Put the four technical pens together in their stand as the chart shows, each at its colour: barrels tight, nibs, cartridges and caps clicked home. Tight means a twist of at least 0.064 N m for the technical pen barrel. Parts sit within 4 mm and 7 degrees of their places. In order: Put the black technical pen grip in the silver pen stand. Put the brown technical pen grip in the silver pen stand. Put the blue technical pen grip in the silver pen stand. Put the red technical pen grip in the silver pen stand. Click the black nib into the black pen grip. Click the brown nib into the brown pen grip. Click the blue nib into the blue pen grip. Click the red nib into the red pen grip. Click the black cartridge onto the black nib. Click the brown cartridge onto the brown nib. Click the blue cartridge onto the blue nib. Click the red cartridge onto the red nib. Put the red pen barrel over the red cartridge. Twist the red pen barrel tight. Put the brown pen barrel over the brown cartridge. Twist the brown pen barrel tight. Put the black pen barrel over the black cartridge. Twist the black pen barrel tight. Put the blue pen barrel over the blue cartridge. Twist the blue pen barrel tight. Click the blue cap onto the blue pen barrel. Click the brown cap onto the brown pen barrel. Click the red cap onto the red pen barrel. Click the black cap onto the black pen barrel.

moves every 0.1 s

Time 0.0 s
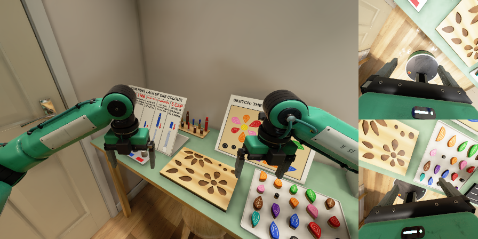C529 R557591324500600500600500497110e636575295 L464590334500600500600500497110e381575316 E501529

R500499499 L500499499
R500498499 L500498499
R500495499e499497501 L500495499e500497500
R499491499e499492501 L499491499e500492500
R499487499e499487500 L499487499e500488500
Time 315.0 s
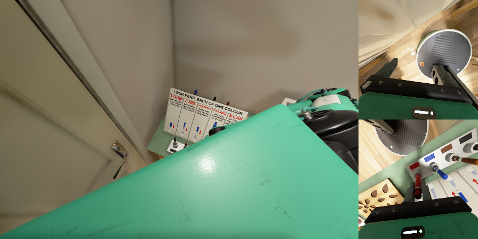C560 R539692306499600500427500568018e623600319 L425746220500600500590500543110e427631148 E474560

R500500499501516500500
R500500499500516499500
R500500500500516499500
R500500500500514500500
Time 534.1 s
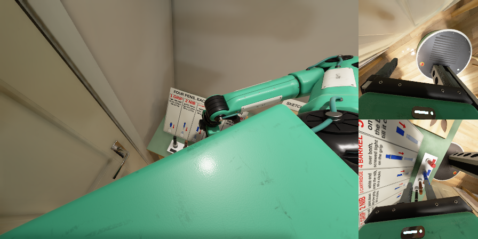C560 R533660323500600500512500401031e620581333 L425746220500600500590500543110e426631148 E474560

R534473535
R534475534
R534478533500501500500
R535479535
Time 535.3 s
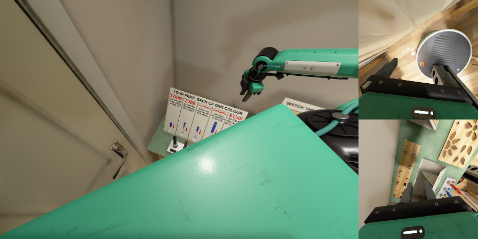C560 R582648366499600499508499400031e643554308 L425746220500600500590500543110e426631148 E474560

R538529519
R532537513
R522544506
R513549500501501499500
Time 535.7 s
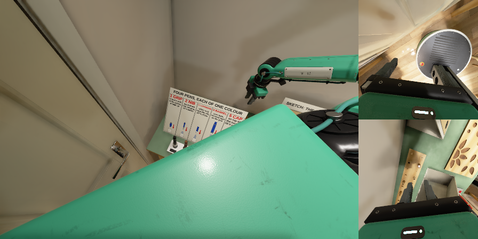C560 R594664371499600499507499400031e642556310 L425746220500600500590500543110e426631148 E474560

R506553496
R502554495
R501552496e485522521
R500550495
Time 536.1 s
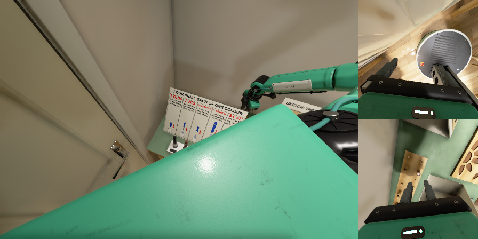C560 R595687369500600499507499400031e637565317 L425746220500600500590500543110e426631148 E474560

R499542498
R500535496
R499524499
R499517498
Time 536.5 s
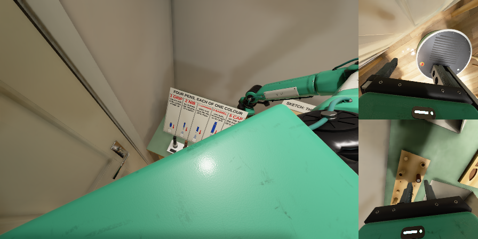C560 R595701369500600499507499400031e632573323 L425746219500600500590500543110e426631148 E474560

R499510498
R500506498
hold
hold
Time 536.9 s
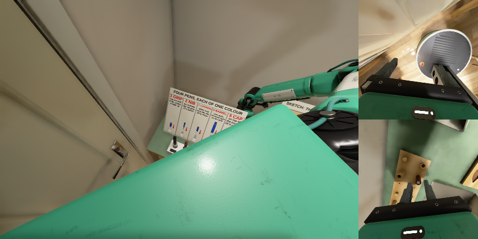C560 R595704369500600499507499400031e630575324 L425746220500600500590500543110e426631148 E474560

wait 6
R499498498
hold
hold
hold
R499503499
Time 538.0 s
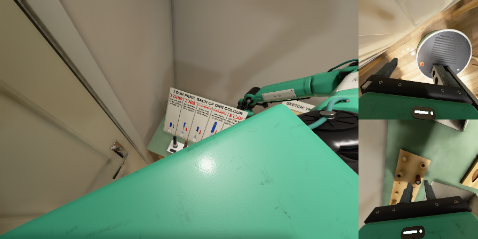C560 R595704368500600499507500400031e630575324 L425746220500600500590500543110e426631148 E474560

R499507499500499500500
R499511499
R499512499
R499513498
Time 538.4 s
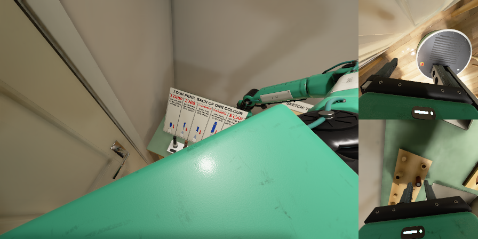C560 R595707369500600499507499400031e628578325 L425746220500600500590500543110e426631148 E474560

R499512498
R500510498
R500507498
R500504499
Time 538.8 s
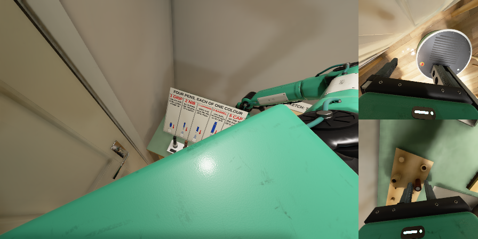C560 R595713368500600499508499400031e626581326 L425746220500600500590500543110e426631148 E474560

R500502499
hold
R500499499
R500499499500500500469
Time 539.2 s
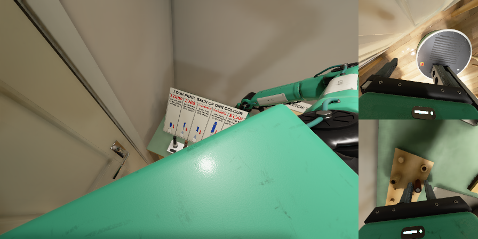C560 R595714368500600499508499400031e626582326 L425746219500600500590500543110e426631148 E474560

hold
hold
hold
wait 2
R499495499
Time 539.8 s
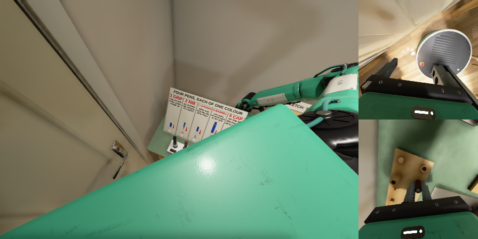C560 R595714368500600499508499400017e626582326 L425746220500600500590500543110e426631148 E474560

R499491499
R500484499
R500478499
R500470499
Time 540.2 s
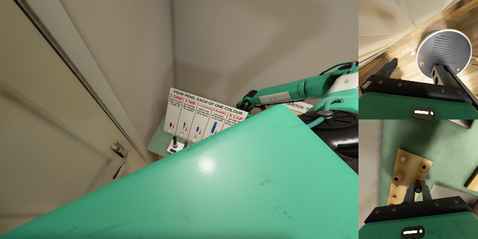C560 R595708368500600499508499400018e628578325 L425746219500600500590500543110e426631148 E474560

R499462499
R498454500
R497448502
R496447503
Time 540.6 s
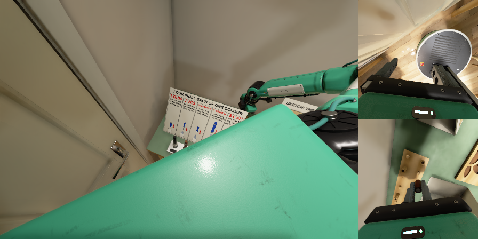C560 R594690369500600500508500400017e635568319 L425746220500600500590500543110e426631148 E474560

R496447504
R496447503
R494447502
R489447500
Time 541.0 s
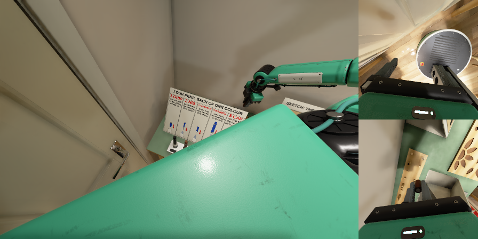C560 R593668371500600500508500400017e640559312 L425746220500600500590500543110e426631148 E474560

R484448497
R476452493
R469457489
R462466484
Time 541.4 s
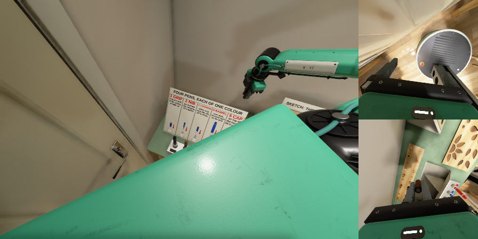C560 R583648369500600500507500400017e642555309 L425746220500600500590500543110e426631148 E474560

R457475481500499500500
R453485478
R452492477
R452499476
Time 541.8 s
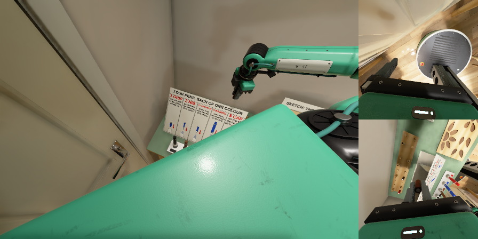C560 R565641361500600500508500400017e640558314 L425746220500600500590500543110e426631148 E474560

R453506475500499500500e482514527
R455512475
R456517476500499501500
R458523475
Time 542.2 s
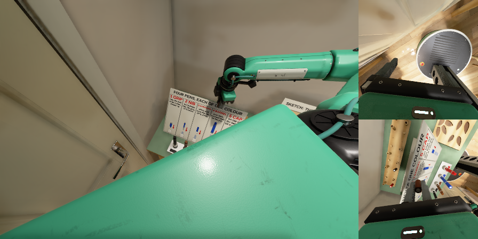C560 R546647351500600499509499400017e631566325 L425747219500600500590500543110e426632148 E474560

R459525475500499500500e470526529
R460525474
R460523474500499500500
R461522472500499501500
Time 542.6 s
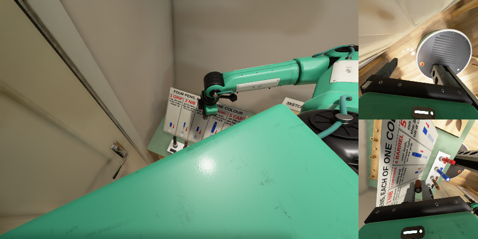C560 R529656341500600499511499401017e618577337 L425745220500600500590500543110e426631148 E474560

R462520470
R466518465500499500500
R471518461500499500500
R477518466
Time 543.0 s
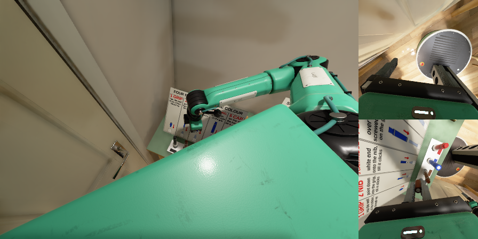C560 R516664329500600499512499401017e604590343 L425745219500600500590500543110e427631148 E474560

R484518475e478519503
R491516485
R495514492
R498510497
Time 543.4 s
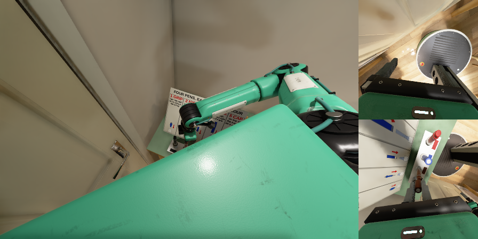C560 R510672320500600499512499401017e597597343 L425746220500600500590500543110e427631148 E474560

R499506499
R500502499
hold
hold
hold
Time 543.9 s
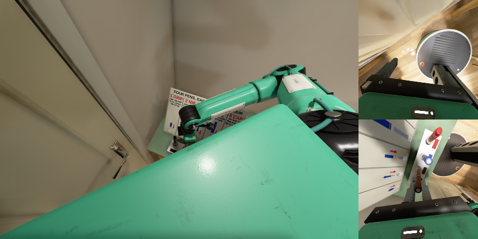C560 R509674320500600499512499401017e596598343 L425746219500600500590500543110e427631148 E474560

hold
hold
hold
R501500499
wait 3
R500500499
R500501499
R500502498
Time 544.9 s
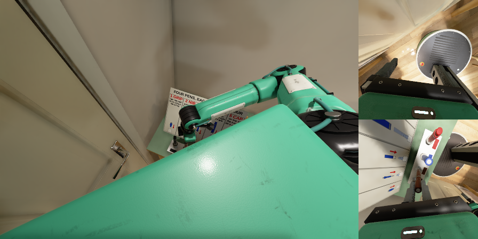C560 R509675320500600499512499401017e597598343 L425746220500600500590500543110e427631148 E474560

R500503498
R500504498
R500504499
R500503499
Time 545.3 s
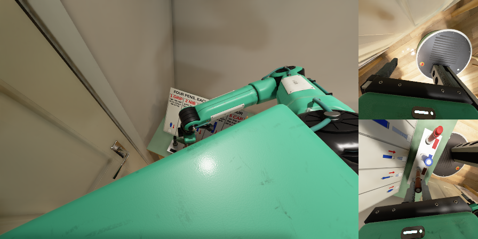C560 R509676320500600499512499401017e596599343 L425746220500600500590500543110e427631148 E474560

R500503500
R500502500
R500502499
R500502499
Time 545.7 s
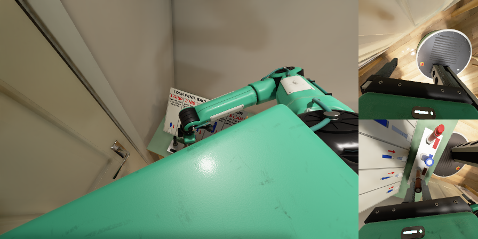C560 R509678320500600499512499401017e596599342 L425746220500600500590500543110e427631148 E474560

R500503499
R500503499
R500504499
R500504499
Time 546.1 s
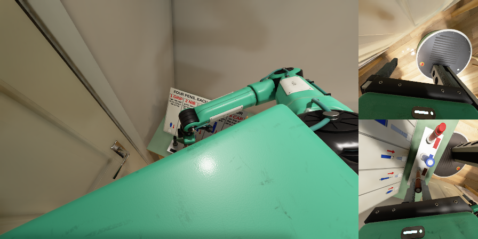C560 R509680320500600499512499401017e596600342 L425746220500600500590500543110e427631148 E474560

R500503498
R500503498
hold
R501502499
R501503499
hold
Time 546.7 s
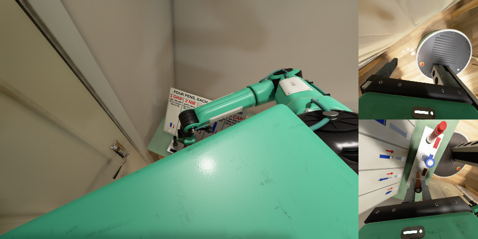C560 R509681320499600499512499401017e596601342 L425746220500600500590500543110e427631148 E474560

R501504499
R501499499
hold
R500500499
hold
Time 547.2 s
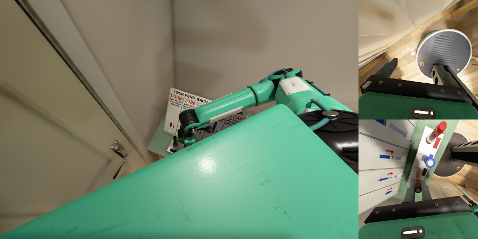C560 R509681319500600499512499401017e596601342 L425746219500600500590500543110e427631148 E474560

hold
hold
R501499499500499500517
hold
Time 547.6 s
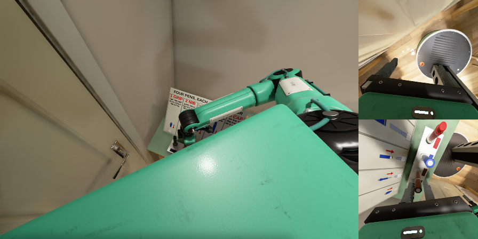C560 R509681319500600499512499401027e596601342 L425746220500600500590500543110e427631148 E474560

R500494500501500500500
R500487499
R500478500
R501471503
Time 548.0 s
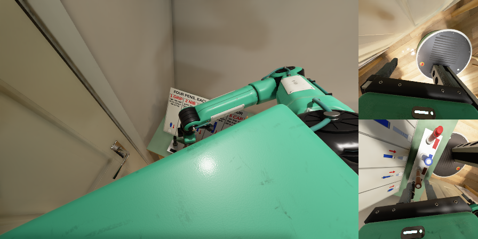C560 R509674320500600500512500401034e596599343 L425746220500600500590500543110e427631148 E474560

R502465515
R504463528500501500503
R504465539
R504469544500500500495
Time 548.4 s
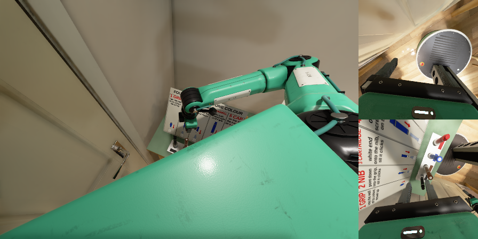C560 R510660333499600500512500401036e600590345 L425746220500600500590500543110e427631148 E474560

R502472547500500499500
R500474548500501499500
R496477548e497482508
R493479547500501500500
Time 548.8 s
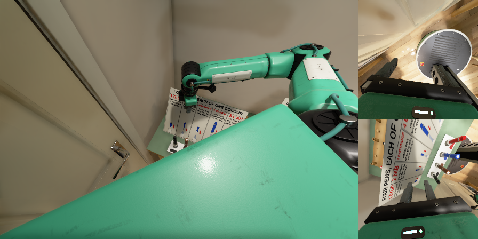C560 R510650353500600500511500401031e602582347 L425746219500600500590500543110e427631148 E474560

R490481547
R489483548500501500500
R489486550
R491490551501501500500
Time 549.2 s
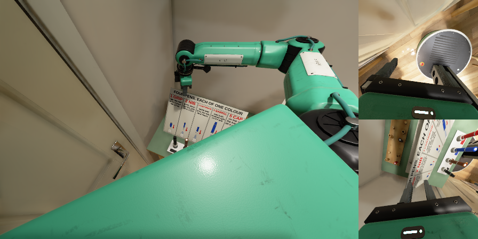C560 R506644371500600499510499400031e596578351 L425746219500600500590500543110e427631148 E474560

R496497552
R501504551501501500500
R508512548
R514520544501501500500
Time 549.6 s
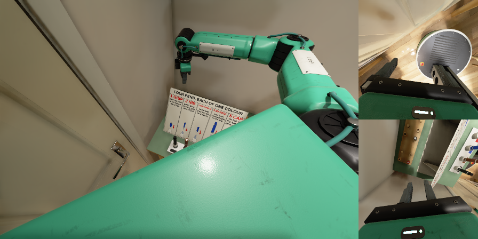C560 R507646395500600499508499400031e590578354 L426746219500600500590500543110e427631148 E474560

R515532535
R513542526
R509549517
R506552509
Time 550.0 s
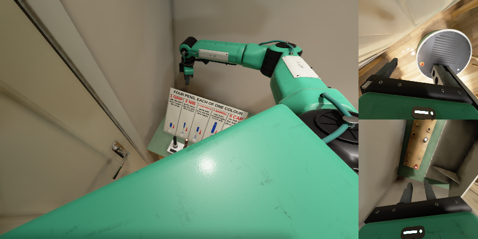C560 R511664406500600499508499400031e585584354 L425746219500600500590500543110e427631148 E474560

R503554504
R501554502
R501554500
R502554500
